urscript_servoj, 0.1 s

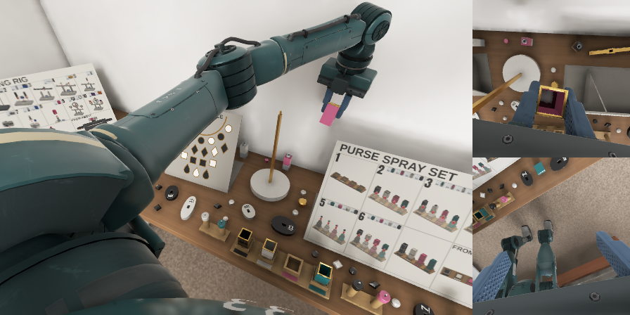R joints -21 137 34 116 -49 77 -137, 373 -242 413, 0 0 -100, 0 -100 0, 110. L joints 91 18 -76 44 72 -96 29, 653 220 320, 13 10 -99, 9 -99 -9, 30. Torso joints 451. Base. Head 42 42. Camera 91 56 626, 55 50 -67, 67 -74 0
servoj([-0.3665, 2.3837, 0.6021, 2.0197, -0.8516, 1.3361, -2.3833]) # right
rq_move(0) # right
servoj([1.5823, 0.3185, -1.3259, 0.7732, 1.2515, -1.6752, 0.5070]) # left
rq_move(186) # left
set_torso([0.451])
set_base([0.000, 0.000, 0.0000])
set_head([0.7331, 0.7326])

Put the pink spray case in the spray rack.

servoj([1.6050, 0.2729, -1.2987, 0.8470, 1.2634, -1.7592, 0.6339]) # left
rq_move(254) # left
set_head([0.7318, 0.7326])
